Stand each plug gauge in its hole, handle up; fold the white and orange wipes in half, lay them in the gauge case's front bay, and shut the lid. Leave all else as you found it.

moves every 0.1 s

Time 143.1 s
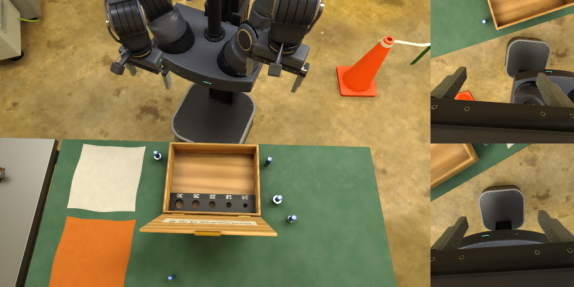C568 R450674374500600500409500541110e428597447 L536647352500600500409500541110e550596429

R500499501 L500499501500500500460
L500504500500502500460
L501512497499506501460
L504522493499512501500
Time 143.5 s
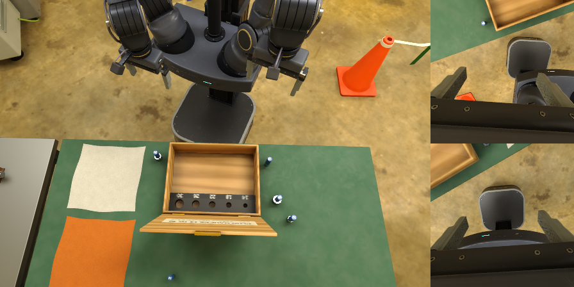C568 R450674374500600500409500541110e428598447 L536650351500600499411500546106e550596429

L506530489499516502500
L507535487499518502460
L506537487498520502460
L506537488498520502472
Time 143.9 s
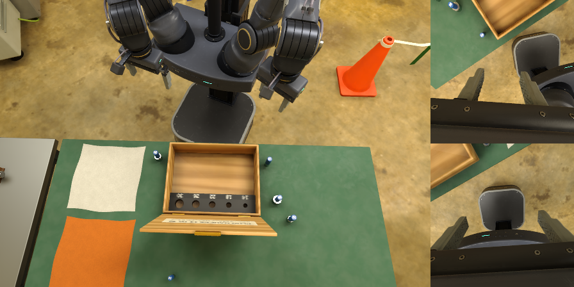C568 R450674374500600500409500541110e428598447 L538665345497600499427499568048e554597424

L507537488498520502500
L508537488498520502500
L507537488498520502500
L507538488498520502500
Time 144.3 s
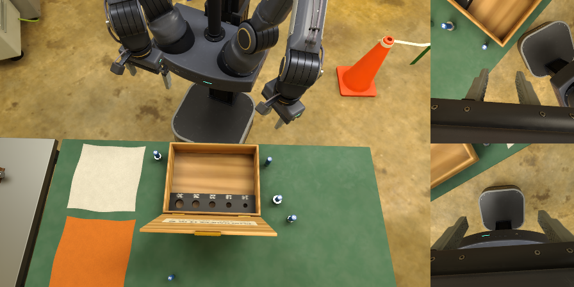C568 R450674374500600500409500541110e428597447 L541681340493600498449498586042e559598416

L507539487498521502500
L507541487498520502500
L507541486498520502500
L507545487498520502500
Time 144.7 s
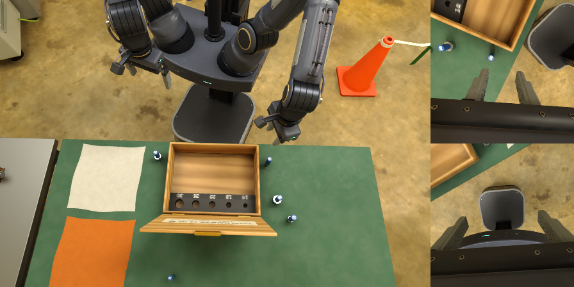C568 R450674374500600500409500541110e428598447 L544698334489599499476499597042e565602404

L506548487498520502500e523521465
L505552489498518502500
L505552491499515502500
L503545495499511501500
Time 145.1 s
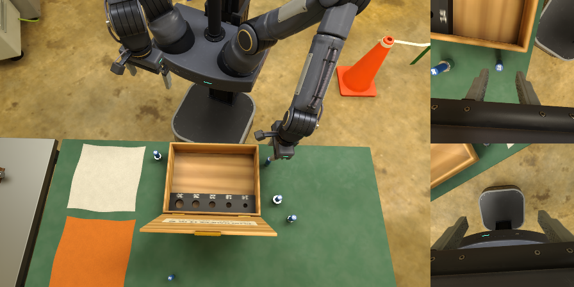C568 R451674374500600500409500541110e428598447 L546719329486599501500499600042e574612390

L502535497499506500500
L500520499499503500500
L500508500
hold
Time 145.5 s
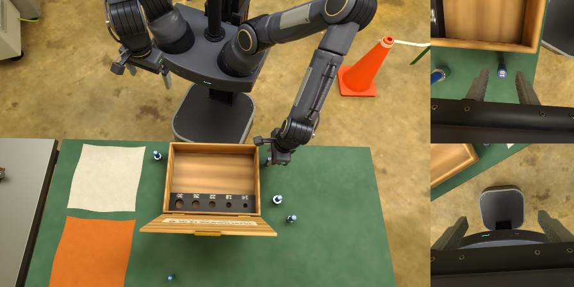C568 R451674374500600500409500541110e428597447 L546727328486599500504500600042e577617383

hold
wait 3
L499498502
hold
L499498502
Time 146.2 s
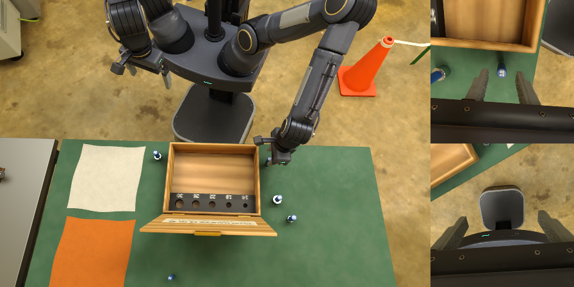C568 R451674374500600500409500541110e428598447 L546727328486599500504500600042e577617383

hold
hold
L500507502
L500516503
L500524503
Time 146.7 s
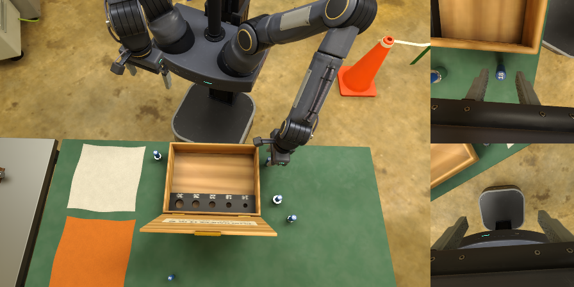C568 R451674374500600500409500541110e428598447 L546731329486599500504500600042e578618382

L499525502500499500460
L499521502500499500460
L500512501499500500460
L500506501
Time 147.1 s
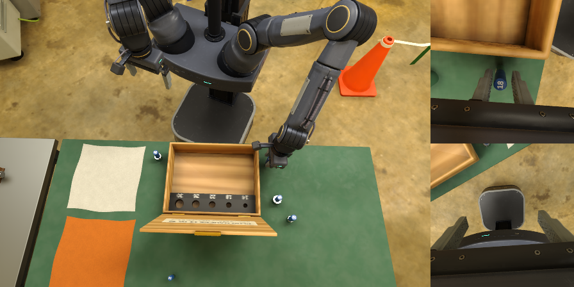C568 R451674374500600500409500541110e428597447 L546739329486599500504501600022e579623377

L500501501500500500471
hold
hold
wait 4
L499488500
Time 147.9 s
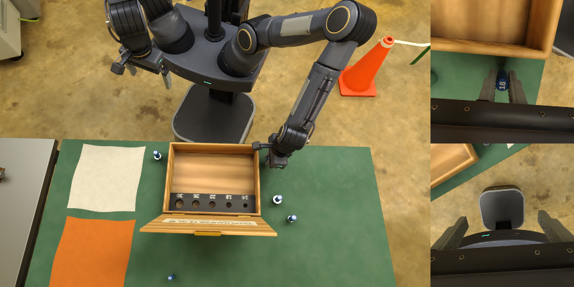C568 R451674374500600500409500541110e428598447 L546739329486599500504500600017e579623377

L499476499499498499500
L498462492499493499500
L496456486500488499500
L493456479500484499500
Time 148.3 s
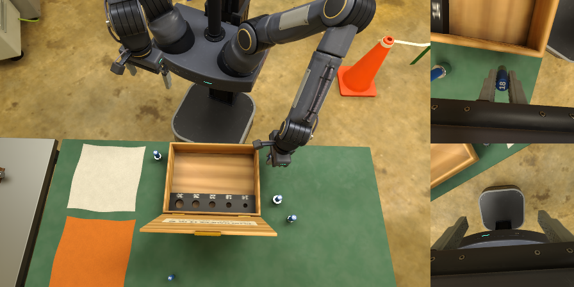C568 R451674374500600500409500541110e428597447 L546726326487599499495501600017e576617382

L491463478500482499500
L489469477499481499500
L487476477499481499500
L482482476499481499500
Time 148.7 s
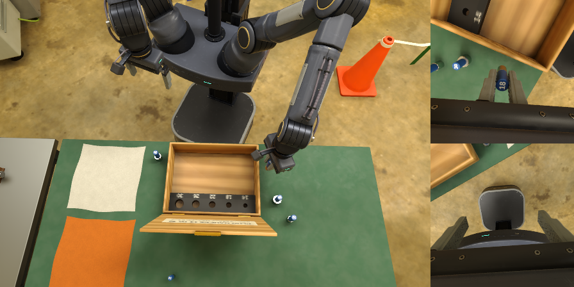C568 R451674374500600500409500541110e428598447 L542713316489599495469502595017e571614382

L477488476500481500500
L473493475499481500500e490510479
L471497475499481500500
L468502475499481501500
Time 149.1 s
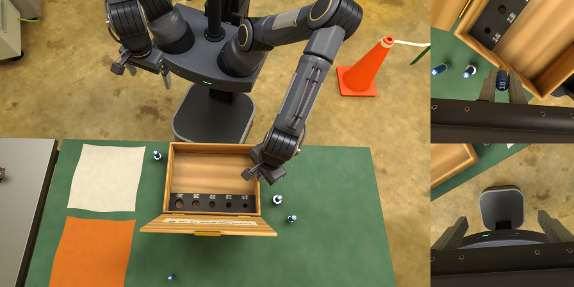C568 R451674374500600500409500541110e428598447 L532710305492599492445502583017e567617375

L467505475499481501500
L466509475499481501500
L466513476499481501500
L467521479499482501500
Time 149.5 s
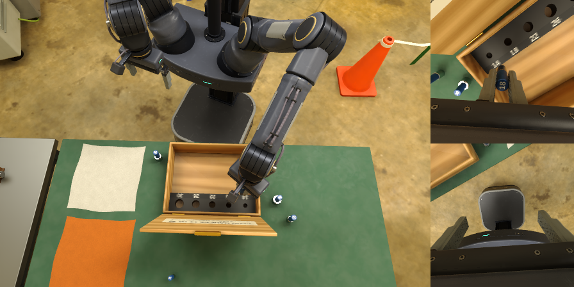C568 R450674374500600500409500541110e428598447 L518714295493599489424501565017e558623364

L472526483499485501500
L482526489499491501500
R500500502 L491522495500496501500
L497514499
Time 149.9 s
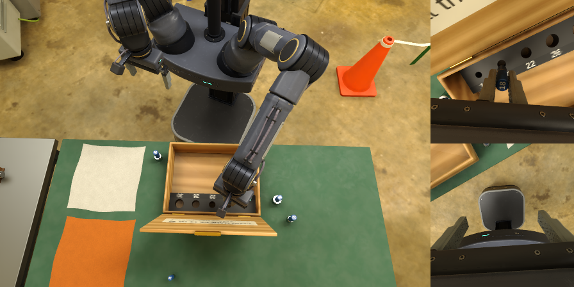C568 R450674374500600500409500541110e428598447 L510725289493599488415501553017e551630356

L499508501
L500504501499500500500
L500503501
L500501501
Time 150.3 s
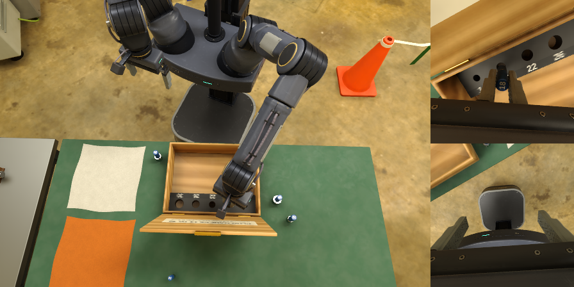C568 R451674374500600500409500541110e428598447 L510728289493599487415501553017e551631355

hold
L500500501
hold
L500499501
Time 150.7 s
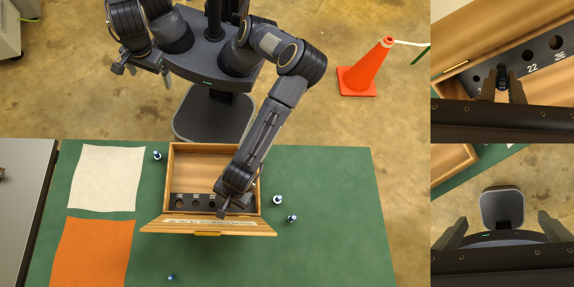C568 R450674374500600500409500541110e428598447 L510729289493599488415501553017e550631355

hold
hold
L500501502
L501503502
L501504501
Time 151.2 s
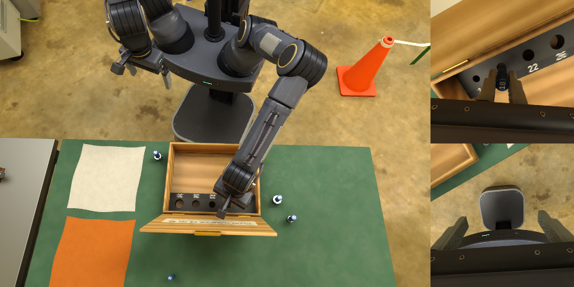C568 R450674374500600500409500541110e428598447 L510730289493599488415501553017e551632355

L500503499
L499503499
L499503499
L499503501
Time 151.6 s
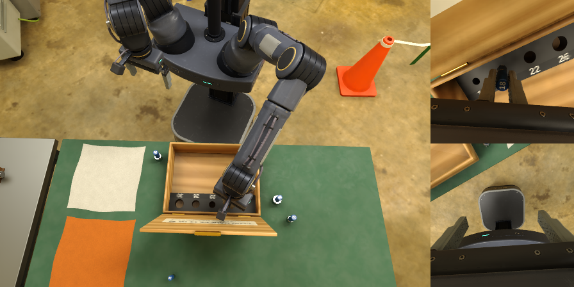C568 R450674374500600500409500541110e428598447 L510731288493599488415501553017e550633354

L499503501
L499504502
L499504502
L500505502
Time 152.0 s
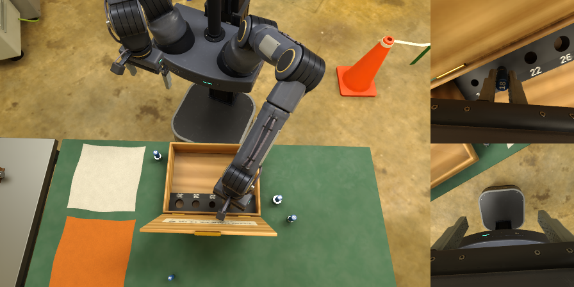C568 R451674374500600500409500541110e428598447 L510733288493599487415501553017e550634353

L500505501
L500505501
L500504501500500500514
L500503501500500500510
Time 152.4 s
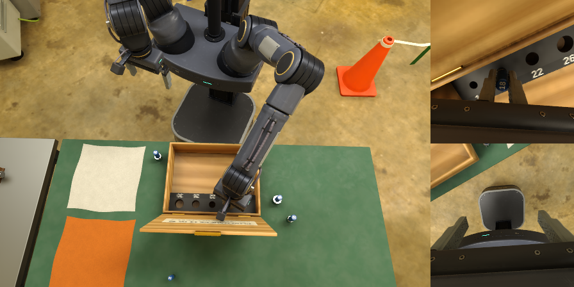C568 R450674374500600500409500541110e428598447 L510736288493599488415501553017e550635352

L500503501
hold
hold
hold
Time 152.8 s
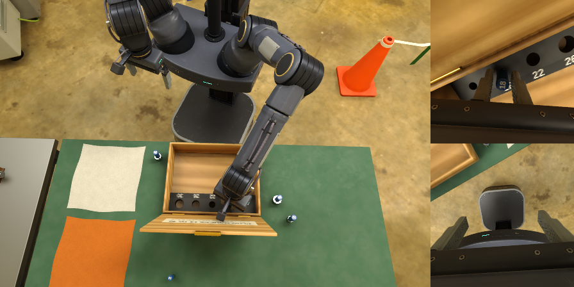C568 R450674374500600500409500541110e428598447 L510737288493599488415501553027e550635352

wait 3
R499504498499496500460 L500490502
R499509494497492499460 L500479502
R498515490495488498460 L504467504
R497519487494485498500 L511462507499500500515
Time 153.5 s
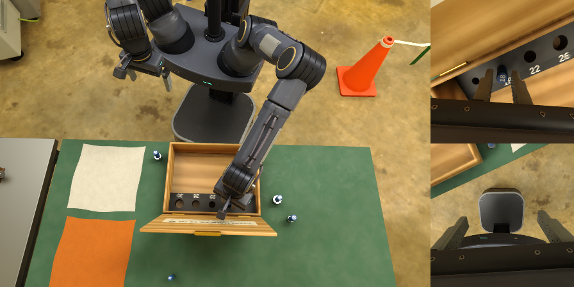C568 R450678372501600497405502532102e428598446 L511730289493599488415501553027e551632355

R496523485494483498460 L525465509498500501500e522479521
R496523485494482498460 L537475510497500502500
R497523484493482498469 L546485508497500502500
R497523484493482498500 L548492506497500503500
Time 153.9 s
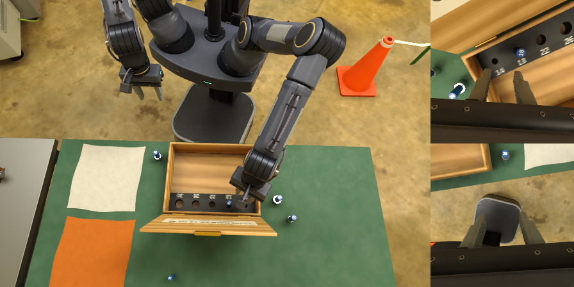C568 R449687365506599489400507507044e426599441 L524719292491598484415501553042e561623364

R497523483494482498500 L551499503496500503500
R497523482494481498500 L553504501496500503500
R497523483493481498500 L549510502496500502500
R497522484493482498500 L542514503497500502500
